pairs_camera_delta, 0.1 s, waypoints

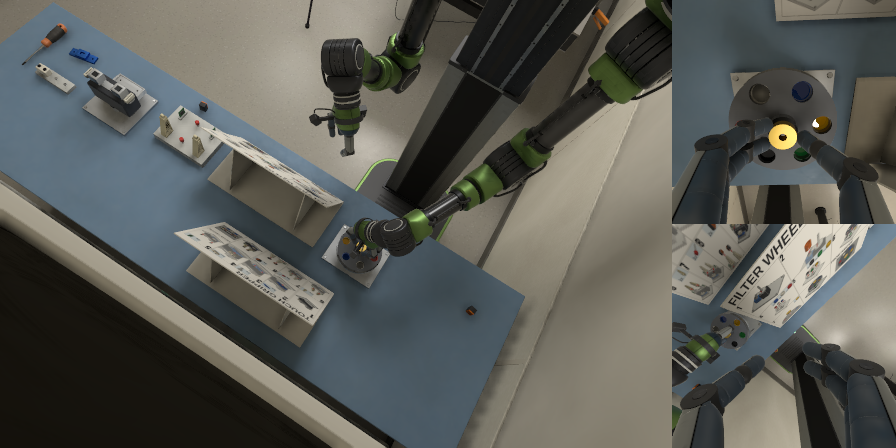R 11 -209 1082, -11 33 94, -30 -91 29, 41, tips 0 -30 145, 12 29 147, -12 29 147. L 77 66 1286, -11 34 93, -77 -62 14, 27, tips 0 23 146, 12 -20 147, -12 -22 147. Base. Camera 1328, 11 -34 -93

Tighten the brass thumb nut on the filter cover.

R: position x=-1 y=+0 z=+0 rotation rx=+0.1 ry=-0.2 rz=-0.5 grip=+1 thumb thumb_x=+0 thumb_y=+0 thumb_z=+0 index index_x=+0 index_y=+0 index_z=+0 middle middle_x=+0 middle_y=+0 middle_z=+0 | L: position x=+0 y=+0 z=+0 rotation rx=-0.3 ry=+1.0 rz=+2.7 grip=-18 thumb thumb_x=+0 thumb_y=-4 thumb_z=+0 index index_x=+0 index_y=+1 index_z=+0 middle middle_x=+0 middle_y=+7 middle_z=+0 | base forward=+0 left=+1 turn_left=+0.0
